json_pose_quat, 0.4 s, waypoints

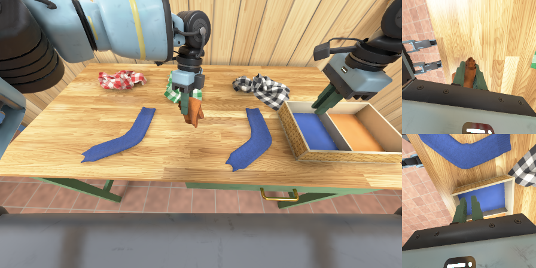R 478 -328 982, 0 0 -100, 100 -8 0, 12. L 526 49 928, -32 12 -94, 88 -33 -34, 18. Base. Head 0 55. Camera 204 0 1244, 57 0 -82, 0 -100 0
{"right": {"position": [0.478, -0.328, 0.982], "rotation": [0.001, -0.735, -0.678, -0.001], "gripper": 0.012}, "left": {"position": [0.526, 0.049, 0.928], "rotation": [0.144, -0.809, -0.561, 0.097], "gripper": 0.018}, "base": [0.000, 0.000, 0.000], "head": [0.001, 0.960]}

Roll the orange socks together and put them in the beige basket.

{"left": {"position": [0.525, 0.043, 0.941], "rotation": [0.110, -0.803, -0.580, 0.077], "gripper": 0.013}}
